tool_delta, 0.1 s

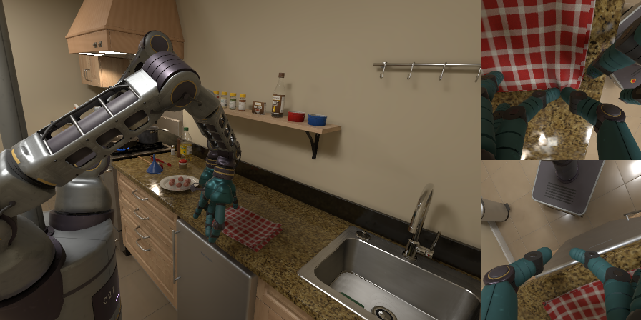R -80 600 873, -15 96 -26, -32 20 93, 35, tips 0 -33 232, 37 164 207, 0 31 235, -37 161 210. L -95 626 1114, 0 100 1, -67 0 -74, 0, tips 0 15 232, 37 -125 232, 0 -13 235, -37 -125 232. Camera 669, 2 31 95, 100 -7 0

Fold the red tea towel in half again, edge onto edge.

R496520508498499499501t500500500i500500500m500500500r500504496 L500500500500500500500t500490495i500499499m500516494r500500500
